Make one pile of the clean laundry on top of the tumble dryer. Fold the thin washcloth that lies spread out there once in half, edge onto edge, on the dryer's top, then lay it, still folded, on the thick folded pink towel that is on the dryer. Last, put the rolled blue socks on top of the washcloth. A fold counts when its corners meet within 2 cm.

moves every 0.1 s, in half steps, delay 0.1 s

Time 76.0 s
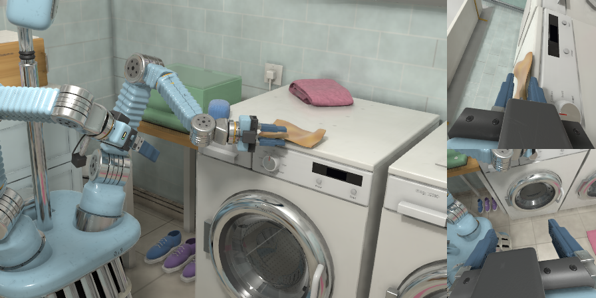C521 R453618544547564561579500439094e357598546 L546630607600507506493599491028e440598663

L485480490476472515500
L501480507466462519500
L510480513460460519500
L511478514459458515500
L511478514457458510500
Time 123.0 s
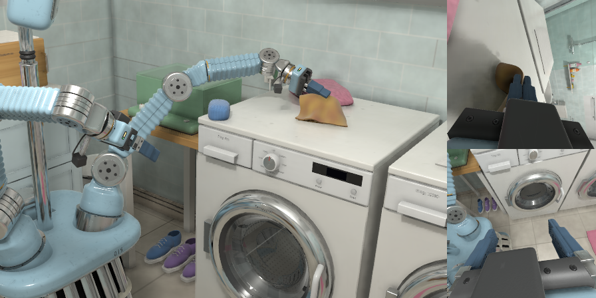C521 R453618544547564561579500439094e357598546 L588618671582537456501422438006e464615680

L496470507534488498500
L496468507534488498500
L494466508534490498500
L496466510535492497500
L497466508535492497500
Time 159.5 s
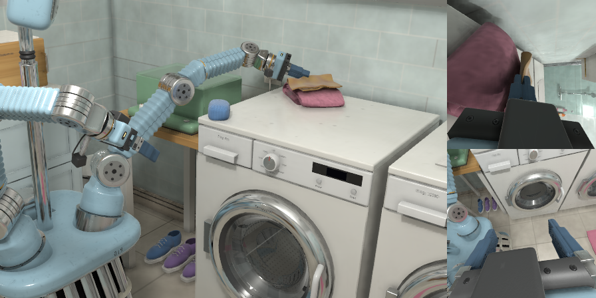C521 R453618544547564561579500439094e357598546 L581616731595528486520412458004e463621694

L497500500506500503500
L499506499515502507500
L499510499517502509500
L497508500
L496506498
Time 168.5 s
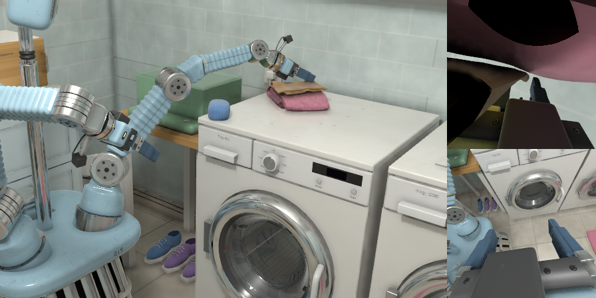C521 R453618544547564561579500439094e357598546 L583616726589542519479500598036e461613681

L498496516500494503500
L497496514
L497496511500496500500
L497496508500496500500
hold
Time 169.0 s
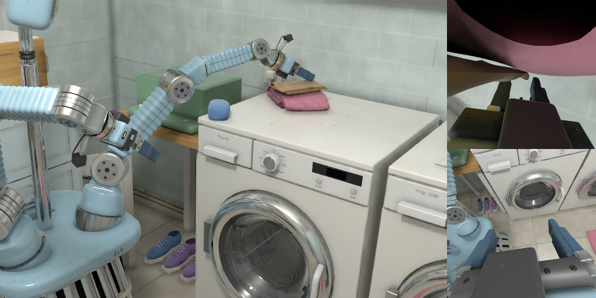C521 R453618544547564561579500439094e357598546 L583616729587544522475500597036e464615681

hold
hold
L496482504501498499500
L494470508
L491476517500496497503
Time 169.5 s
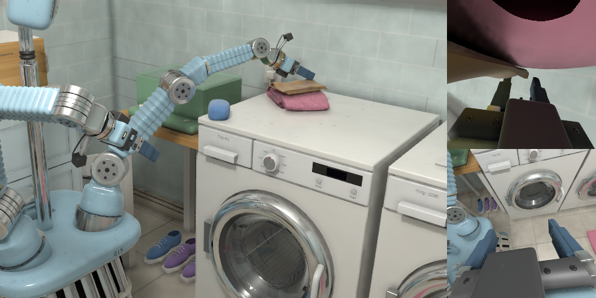C521 R453618544547564561579500439094e357598546 L582614730587543524474500597036e464615682

L489488524500496497503
L490500521501496499503
L494512511
L496516504
L496516504
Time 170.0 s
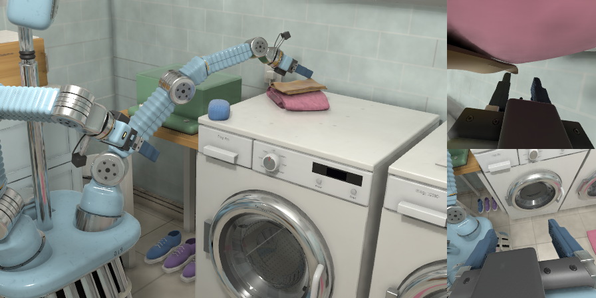C521 R453618544547564561579500439094e357598546 L581615735587542526471500596039e464616683

L496510501
hold
hold
L489472494511508506500
L479446487528516512500
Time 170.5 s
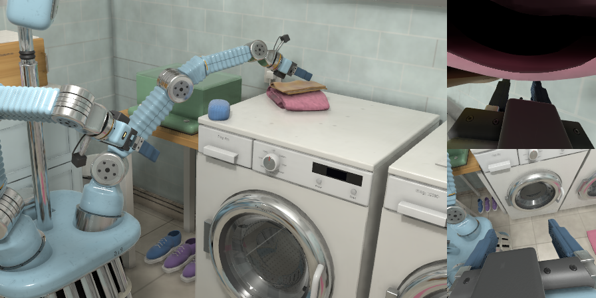C521 R453618544547564561579500439094e357598546 L580616734587543525474496596039e462615683

L467434479549526520500
L460440472563534528500
L454456469573538533500
L454476469575542536500
L453482470575544536500
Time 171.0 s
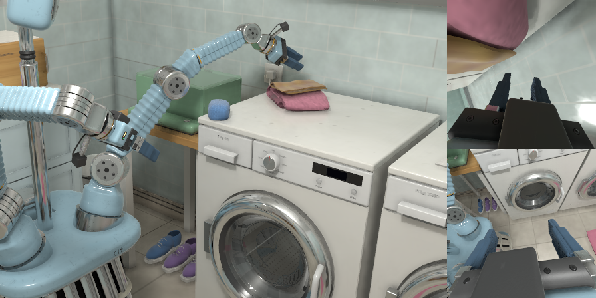C521 R453618544547564561579500439094e357598546 L570603728583549526511440579039e457610681

L453488470574546537500
L453488470571548537500
L451488472570550539500
L453490473568550537500
L457492472567552536500
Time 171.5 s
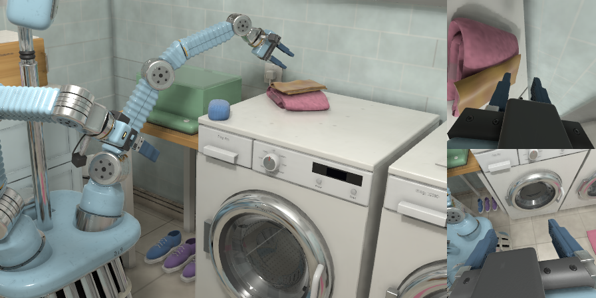C521 R453618544547564561579500439094e357598546 L558601720577558526558419511039e447604679

L458498473567554536500
L462502475566554537500
L469510479566556537500
L476518484566556537500
L482526487563558537500
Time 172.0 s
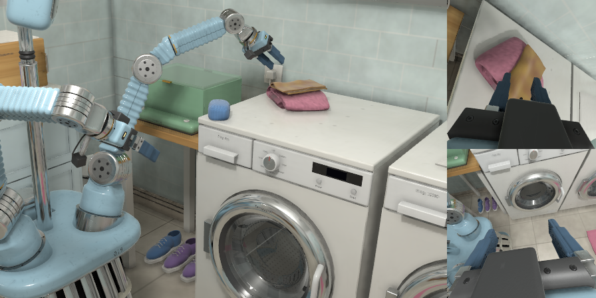C521 R453618544547564561579500439094e357598546 L549604715570566528564459435039e439601680

L488534490559556535500
L493542493546544528500
L497540491529528516500
L500532489513514507500
L500522489
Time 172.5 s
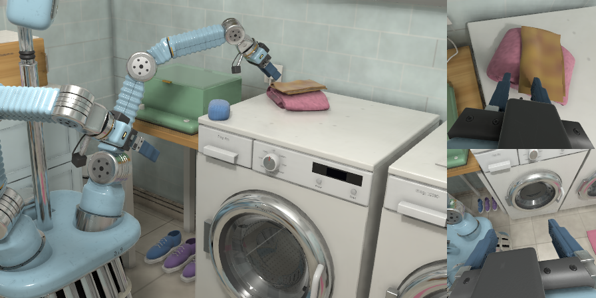C521 R453618544547564561579500439094e357598546 L548614712566569529542499409039e436600681

L502516490
L504512490
L502506493
hold
L497496500
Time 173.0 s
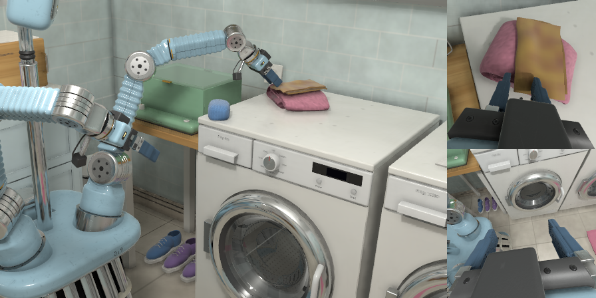C521 R453618544547564561579500439094e357598546 L549618710565570529541500409039e435600681

hold
L499494499
L499478493501496499500
L500466483503492500500
L506474469501492501500
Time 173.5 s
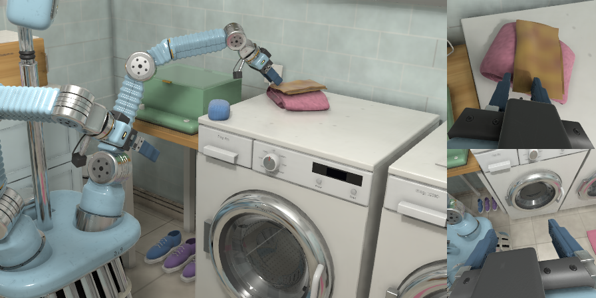C521 R453618544547564561579500439094e357598546 L549614708565569531544500410039e436600680

L512490461500494500500
L514506468
L510514479
L510514488
L512510492
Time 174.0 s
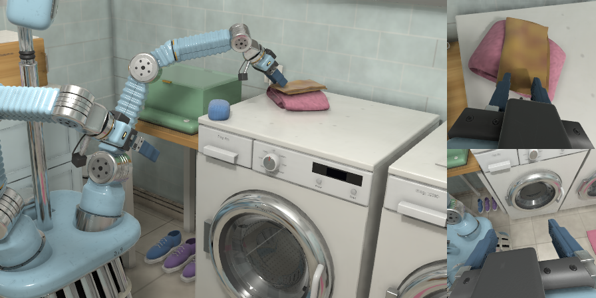C521 R453618544547564561579500439094e357598546 L553616701564570533546500411039e439600678

L511504495
L510498496500500500497
L506498497
hold
L499496501
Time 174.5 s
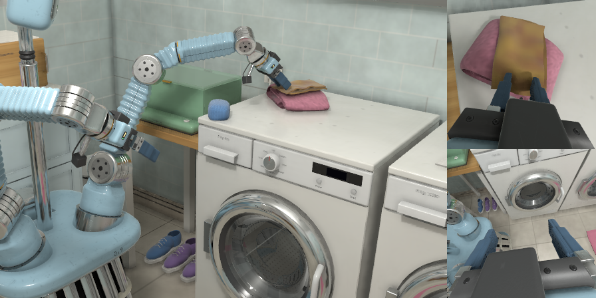C521 R453618544547564561579500439094e357598546 L556617700564570533546501411036e442601677

hold
hold
L497496500500500500503
hold
hold
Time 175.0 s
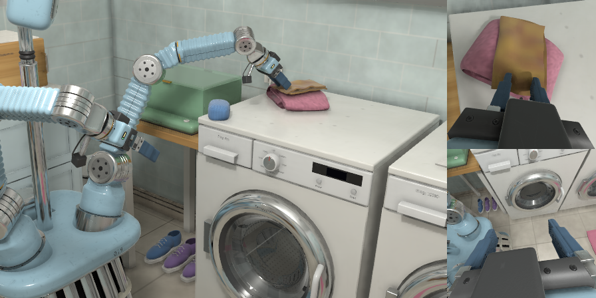C521 R453618544547564561579500439094e357598546 L556617700563570533546501411039e442601677

L497496500500500500497
L497492500499500499509
L492472497
L480450491500502497533
L455446476501522499500
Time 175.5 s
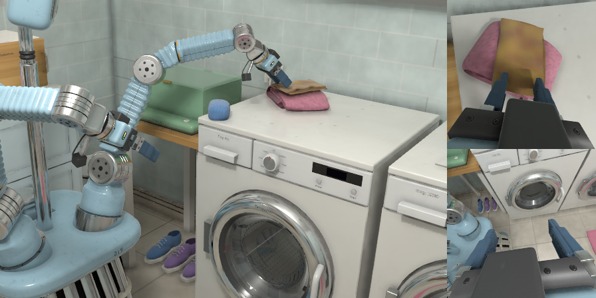C521 R453618544547564561579500439094e357598546 L555614700564570533546500411055e442601677

L433456467500546500518
L426466466500564500500
L430478464500572500507
L432484466500576500500
L432486466500578500504
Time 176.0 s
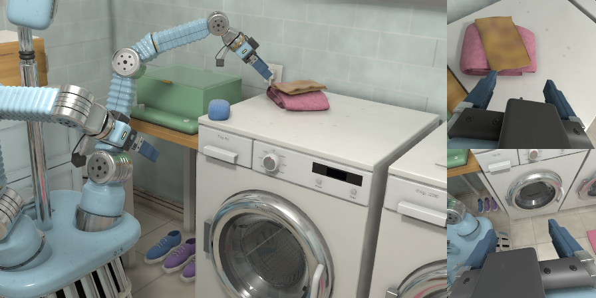C521 R453618544547564561579500439094e358598546 L536605690572569493490501400087e422599687

L432492466499578501500
L433496464499578501500
L432500466500578500500
L430506464500580500500
L430512464500580500500
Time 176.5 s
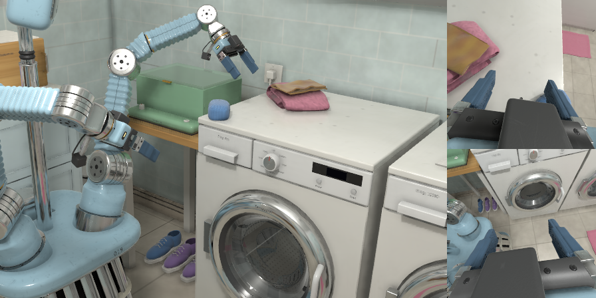C521 R453618544547564561579500439094e358598546 L520604682554569452432501426091e420601694

L433516464501576501500
L434516466500574503500
L440514469499568501500
L451512475500554500500
L464506482500540500500
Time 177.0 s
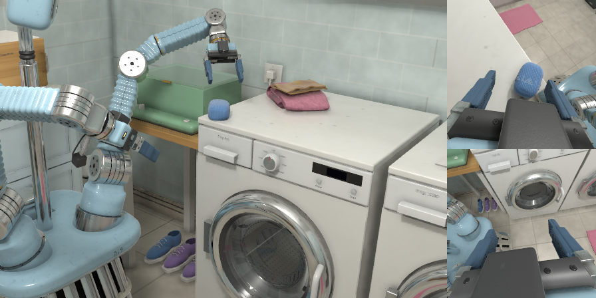C521 R453618544547564561579500439094e358598546 L504609674513569429401501484091e427603695

L479502490501522501500
hold
hold
hold
hold
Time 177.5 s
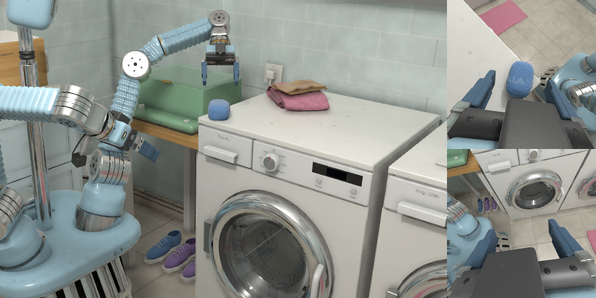C521 R453618544547564561579500439094e357598546 L500610672502570428400501497091e429603693

hold
L497498500
hold
L497498500
hold
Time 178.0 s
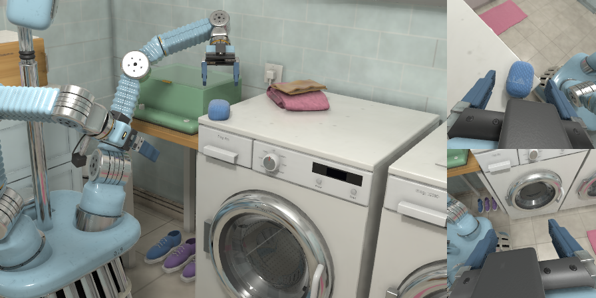C521 R453618544547564561579500439094e358598546 L500610672502570428400501497091e429603693

hold
hold
L497518489500502500500
L496540476499502501500
L495552472
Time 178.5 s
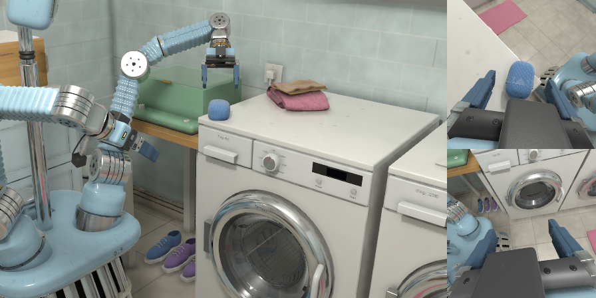C521 R453618544547564561579500439094e358598546 L500614671502570428400500498091e428603694

L495556472
L496552476
L499546482501502499500
L498540486
L497534489
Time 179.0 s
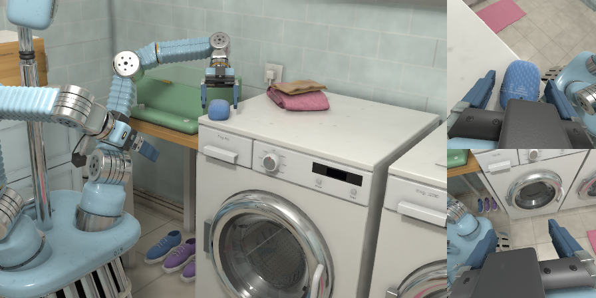C521 R453618544547564561579500439094e358598546 L500628664501569428400500499091e422605700

L497518494
hold
hold
L499496499500500500497
L499496499500500500497
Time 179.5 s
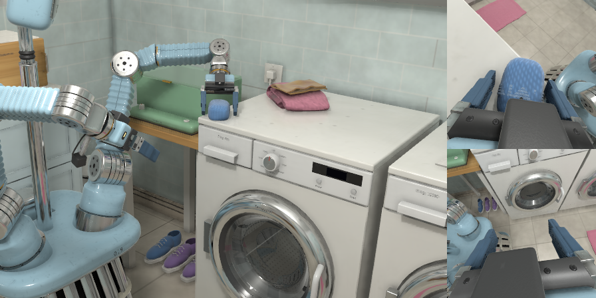C521 R453618544547564561579500439094e358598546 L500632663501570428400500499090e421605701

L497496500499500499497
hold
L497496500500500500497
hold
L497496500500500500497
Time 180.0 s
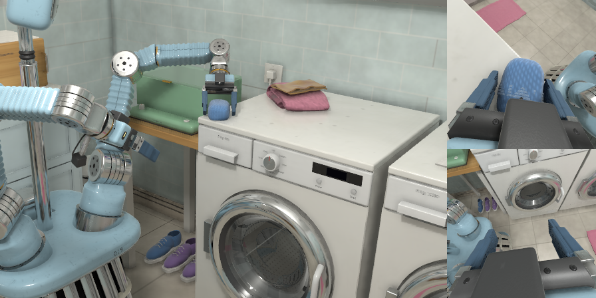C521 R453618544547564561579500439094e358598546 L500632663501569428400500499082e421605701

hold
L497496500500500500497
hold
L500498500500500500497
hold
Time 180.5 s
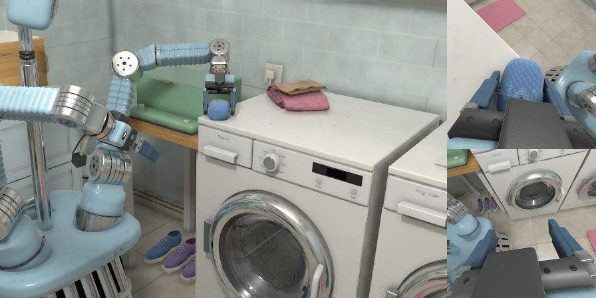C521 R453618544547564561579500439094e358598546 L500632663501569428400500499073e421605701

L497496500500500500497
hold
L497496500500500500497
hold
L499496499500500500497
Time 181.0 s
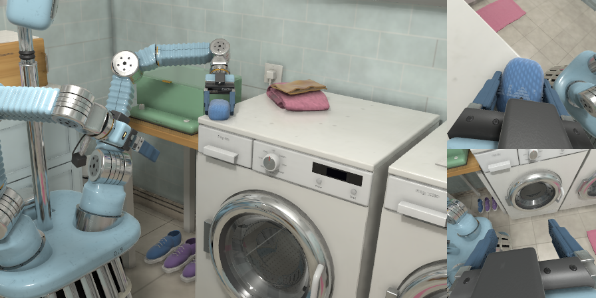C521 R453618544547564561579500439094e358598546 L500632663501569428400500499070e421605701

L497496500501500499497
L497498500501500499497
L497498500499500499497
L499496499500500500497
L497496500500500500497
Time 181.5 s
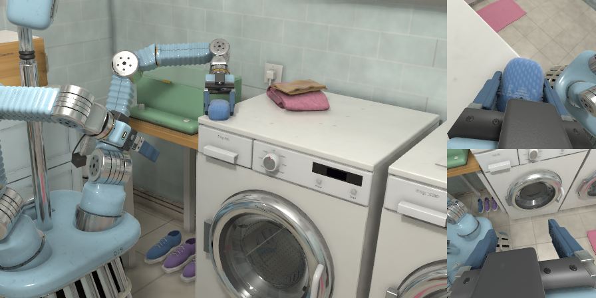C521 R453618544547564561579500439094e358598546 L500632663501569428400500499070e421605701

L497496500500500500497
L499496501500500500497
L499496499500500500497
hold
L497496500500500500497
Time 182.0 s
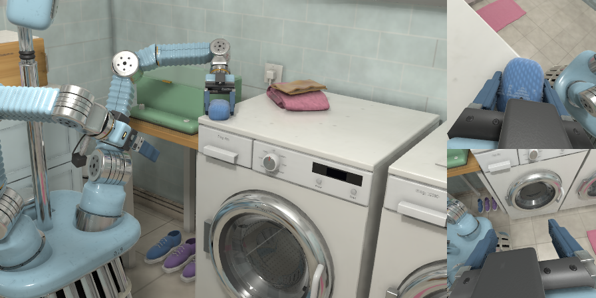C521 R453618544547564561579500439094e358598546 L500632663501569428400500499070e421605701

L499496501500500500497
L497498500500500500497
hold
L497496500499500499497
L500492500499498499497
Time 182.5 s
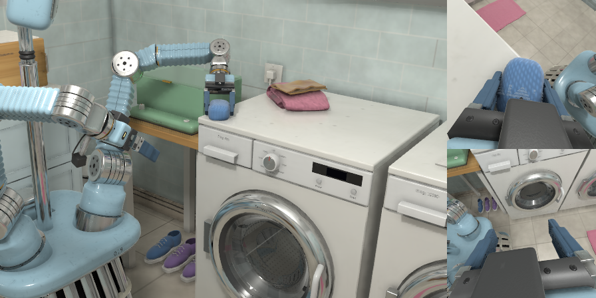C521 R453618544547564561579500439094e358598546 L500632663501569428400500499070e421605701

L507468507500490500497
L518440516501482499497
L531420523499474499497
L540414528497466500500
L553424535496454498500
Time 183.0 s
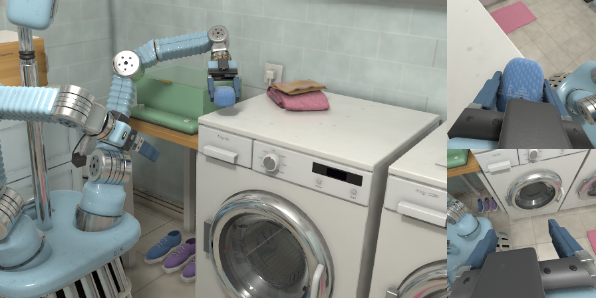C521 R453618544547564561579500439094e358598546 L505619667512569428401500483070e422604699

L564442541494446497500
L568458546494444497497
L571468548496442496497
L571474548496442496497
L570476547496442496497
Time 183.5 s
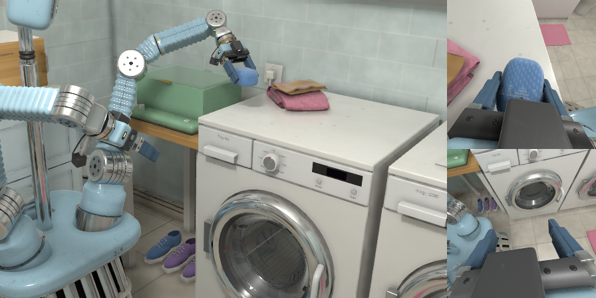C521 R453618544547564561579500439094e357598546 L523607678547566441421500438070e426602693

L570476547497442494497
L569478550497440494497
L571482548497440494497
L569486550499442496497
L571492551500442494497
